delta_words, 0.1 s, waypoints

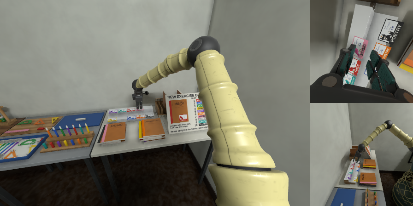R -137 471 844, -7 92 39, 16 39 -91, 39. Base. Head -29 28. Camera 607, 0 47 88, 100 0 0

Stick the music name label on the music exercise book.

R down 18 away 7 tipaway 0 B500500500 E502501
